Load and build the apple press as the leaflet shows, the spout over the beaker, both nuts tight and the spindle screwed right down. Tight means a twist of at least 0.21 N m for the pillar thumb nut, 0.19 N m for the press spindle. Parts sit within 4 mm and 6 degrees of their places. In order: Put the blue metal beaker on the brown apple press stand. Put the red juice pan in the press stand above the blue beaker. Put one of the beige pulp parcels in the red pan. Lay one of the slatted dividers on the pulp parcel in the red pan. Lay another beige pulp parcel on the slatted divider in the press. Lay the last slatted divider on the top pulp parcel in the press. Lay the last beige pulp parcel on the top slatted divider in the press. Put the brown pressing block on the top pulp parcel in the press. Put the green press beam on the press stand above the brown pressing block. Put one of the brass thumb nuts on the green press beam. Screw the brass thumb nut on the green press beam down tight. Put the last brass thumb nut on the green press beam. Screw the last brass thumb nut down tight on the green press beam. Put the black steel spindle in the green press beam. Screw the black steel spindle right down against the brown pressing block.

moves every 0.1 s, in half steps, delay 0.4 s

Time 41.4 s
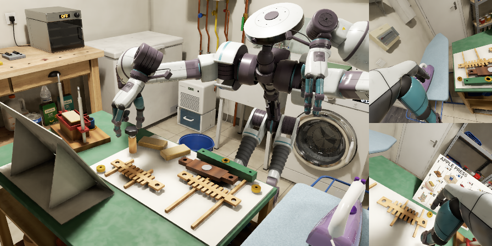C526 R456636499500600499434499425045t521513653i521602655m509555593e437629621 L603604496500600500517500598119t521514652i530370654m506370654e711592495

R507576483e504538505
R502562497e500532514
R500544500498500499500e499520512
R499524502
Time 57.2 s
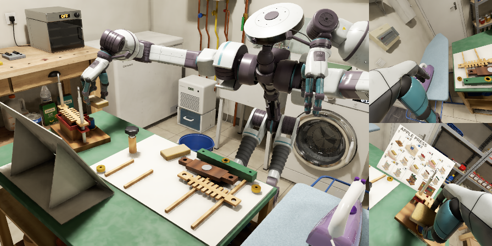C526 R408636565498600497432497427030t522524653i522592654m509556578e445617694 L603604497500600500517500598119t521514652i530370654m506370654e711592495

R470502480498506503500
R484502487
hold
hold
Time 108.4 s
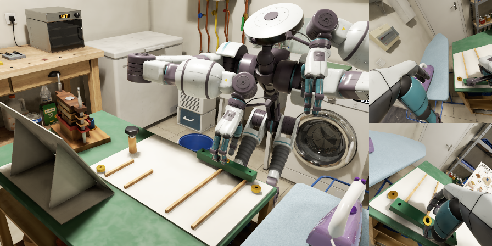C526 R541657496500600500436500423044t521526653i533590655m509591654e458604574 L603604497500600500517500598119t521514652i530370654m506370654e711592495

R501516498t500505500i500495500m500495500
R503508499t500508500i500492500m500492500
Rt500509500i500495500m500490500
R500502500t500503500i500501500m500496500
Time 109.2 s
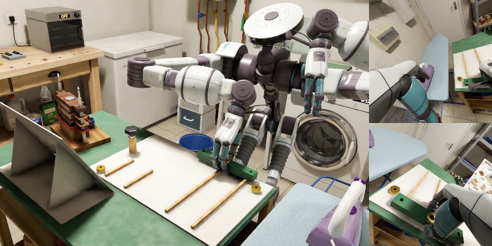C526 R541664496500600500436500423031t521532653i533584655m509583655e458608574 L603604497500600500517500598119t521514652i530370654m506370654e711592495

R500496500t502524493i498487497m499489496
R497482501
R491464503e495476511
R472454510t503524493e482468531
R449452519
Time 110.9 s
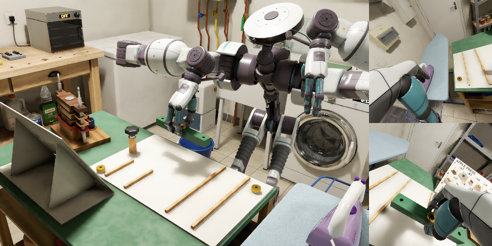C526 R499638512500600500432500427028t521534653i533582655m508583654e440600614 L603604497500600500517500598119t521514652i530370654m506370654e711592495

R407460531
R408460533500504500500
R408462533502504501500
R408460533501504503500
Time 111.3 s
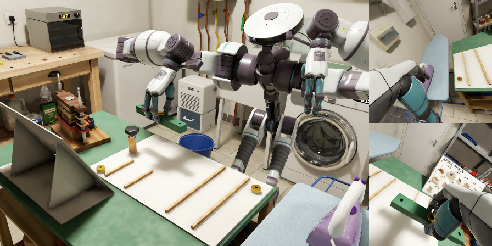C526 R479629520500600500431500428028t521534653i533582655m508583654e436600633 L603604497500600500517500598119t521514652i530370654m506370654e711592495

R410460534499504502500e502498554
R409460535
R406458536500502500500
R403458536500504500500
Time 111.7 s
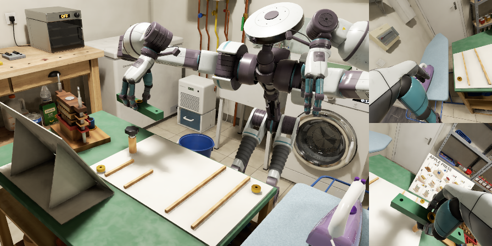C526 R458621527500600500429501430028t521534653i533582655m508583654e436602646 L603604497500600500517500598119t521514652i530370654m506370654e711591495

R405460535
R407458531501504503500e504494527
R410458531501504503500
R410460534499504502500
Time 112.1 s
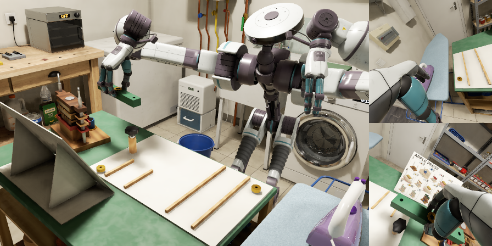C526 R438612535501600500427500431028t521534653i533582655m508583654e436602657 L603604497500600500517500598119t521514652i530370654m506370654e711592495

R407464534499504502500
R405468535499506502500
R407474531e502490504
R413482529502504501500
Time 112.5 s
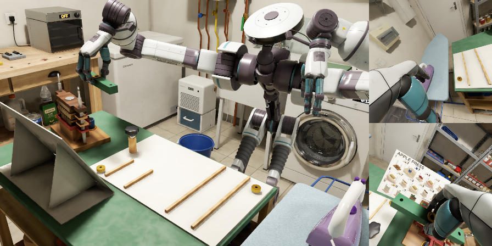C526 R416602543500600500425500434028t521534653i533582655m508583654e437602663 L603604497500600500517500598119t521514652i530370654m506370654e711592495

R430500525
R448520520
R469530513
R488528507499500502500
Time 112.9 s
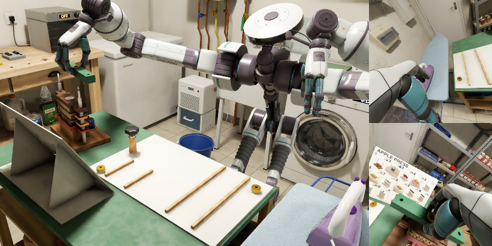C526 R397597550501600500423501436028t521534653i533582655m508583654e437601664 L603604497500600500517500598119t521514652i530370654m506370654e711592495

R500516500
R503504499
hold
hold
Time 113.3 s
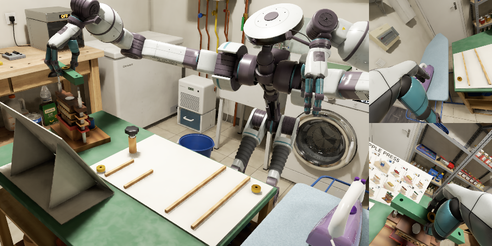C526 R388602554501600500423501436028t521534653i533582655m508583654e437603666 L603604497500600500517500598119t521514652i530370654m506370654e711592495

R500500500
R500504500498500499500
R500508500496502499500
R500508500496502499500
R502508501
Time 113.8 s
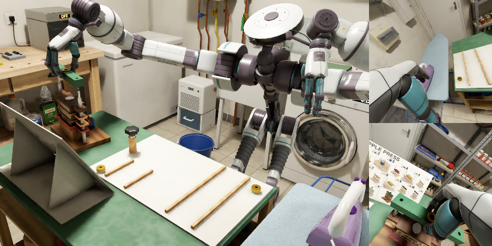C526 R388603554500600500423500436028t521534653i533582655m508583654e437604667 L603604497500600500517500598119t521514652i530370654m506370654e711592495

R502510501
R502510501
R500510500
R500510500
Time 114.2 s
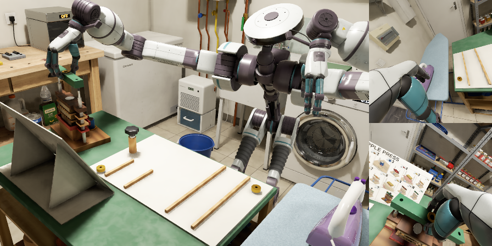C526 R388605554500600498423499437028t521534653i533582655m508583654e438605668 L603604497500600500517500598119t521514652i530370654m506370654e711592495

R500510500
R500510500
R500510500
R502510501
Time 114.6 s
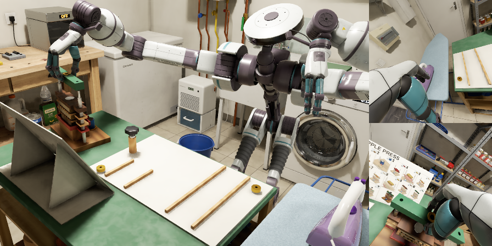C526 R388607554500600498422499437028t521534653i533582655m508583654e438606669 L603604497500600500517500598119t521514652i530370654m506370654e711592495

R502510501
R500510500
R500510500
R500510500
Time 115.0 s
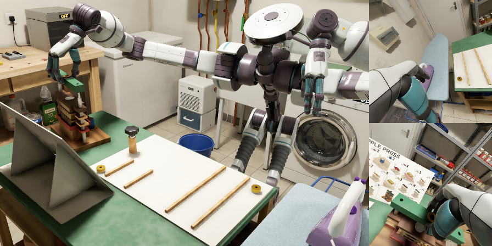C526 R388609554500600498423499437028t521534653i533582655m508583654e438607670 L603604497500600500517500598119t521514652i530370654m506370654e711592495

R500510500
R500510500i499486496m500490497
R502510501
R502510501e501498506
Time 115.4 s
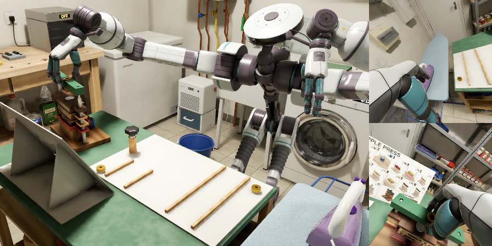C526 R388612554500600498423499437028t521534653i533582655m508583654e438608671 L603604497500600500517500598119t521514652i530370654m506370654e711592495

R500510500e503494509
R500508500e501498506
R499506502
hold
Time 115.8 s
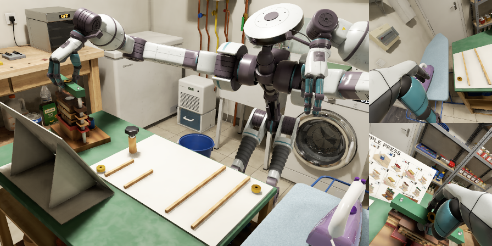C526 R388614554501600498422499437028t521534653i534582655m509583654e438608672 L603604497500600500517500598119t521514652i530370654m506370654e711592495

hold
R500500500
hold
hold
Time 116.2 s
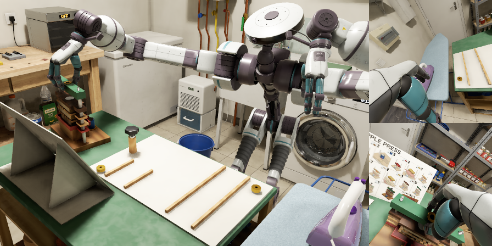C526 R388616554500600498422499437028t521534653i534582655m509583654e438608673 L603604497500600500517500598119t521514652i530370654m506370654e711591495

hold
R500498500
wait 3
R500500500t502518495i498490497m500492498
R500506500t501506499i499496499m500497499
R502510501t500499500i500501500m500501500
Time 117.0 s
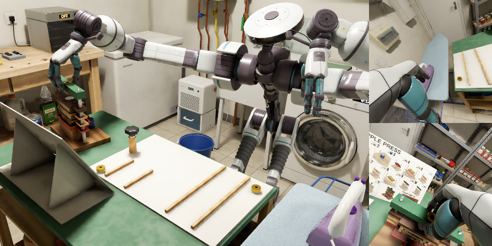C526 R388616554500600498422499437028t521534653i534582655m509583654e438608673 L603604497500600500517500598119t521514652i530370654m506370654e711591495

hold
Rt500499500
Rt500499500i500501500m500501500
R500500500t500497500i500503500m500503500
Rt500493500i500508500m500507500
Rt500492500i500509500m500508500
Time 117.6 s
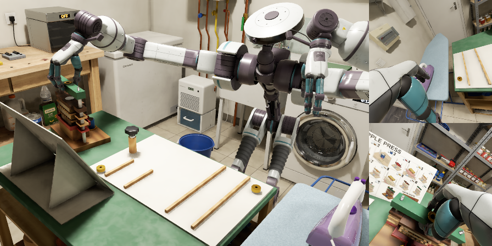C526 R388617554500600498423499437032t521532653i534584655m509584654e438608673 L603604497500600500517500598119t521514652i530370654m506370654e711591495

Ri500506500
hold
hold
hold
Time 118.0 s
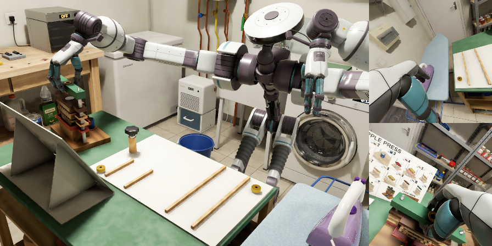C526 R388617554500600498422499437039t521529653i534588655m509588654e438608673 L603604497500600500517500598119t521514652i530370654m506370654e711591495

hold
R500494500
R500474500
R502454497
R513442480
R528440461t500502500i500497500m500498500
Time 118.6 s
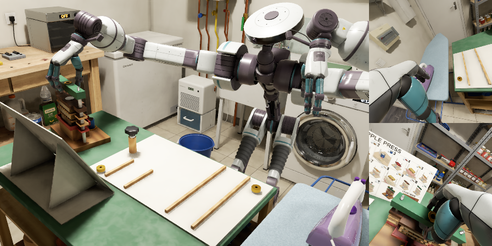C526 R388617554500600498423499437050t521523653i534593655m509594654e438608673 L603604497500600500517500598119t521514652i530370654m506370654e711591495

R544456438502504501500t500504500i500495500m500495500
R553476420502510501500t501507500i499496500m500497500e495468432
R558490409502512501500t500500501i500498500
R559498407502510501500t500499500i500499500m500499500
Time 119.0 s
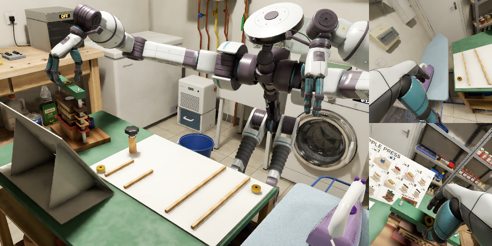C526 R389608553501600497423499437050t521523653i534593655m509594654e438606669 L603604497500600500517500598119t521514652i530370654m506370654e711591495

R561516413500508500500t500499500
R558532421500508500500t500501500e501490441
R554548426500510500500
R551560431500510500500
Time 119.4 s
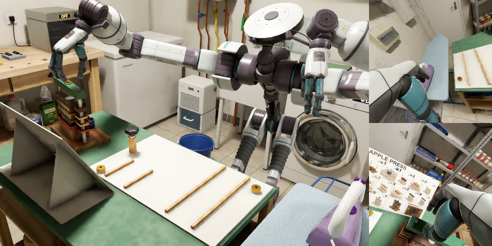C526 R401601534500600498418499442042t521527653i534589655m509590654e436599650 L603604497500600500517500598119t521514652i530370654m506370654e711591495

R545576436502510501500
R537582441502510501500e502516453
R532590445500510500500e502520458
R532594449500510500500e502524461
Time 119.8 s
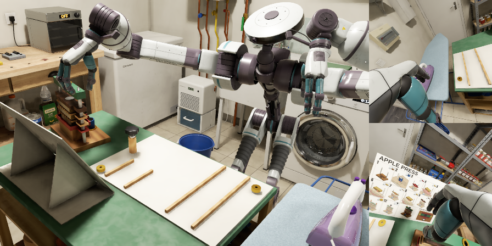C526 R412607519500600498415499447041t521527653i534588655m509589654e436598640 L603604497500600500517500598119t521514652i530370654m506370654e711591495

R532594456500510500500e503526463
R531596461500510500500e503532463
R527592463500510500500e504532462
R523590465500510500500e506528458
